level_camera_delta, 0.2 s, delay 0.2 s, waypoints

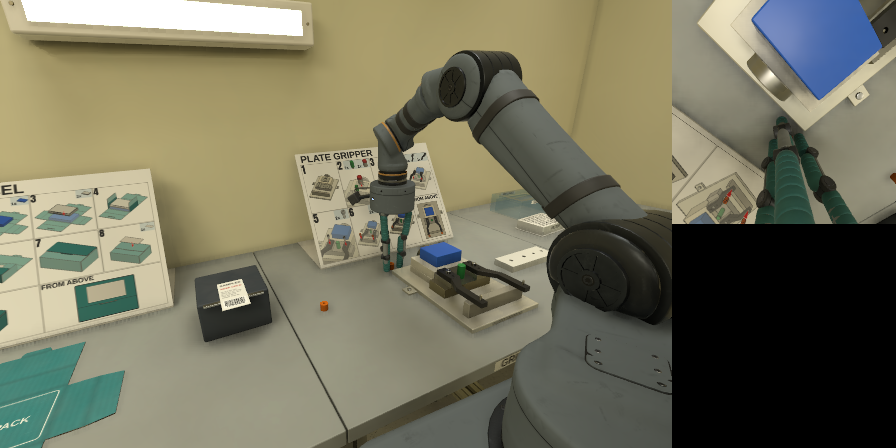R 120 357 702, 0 100 0, 41 0 -91, 26. Base. Camera 1222, -1 34 94, 100 4 0

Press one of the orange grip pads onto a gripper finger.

R500500500499500500481 B500500500
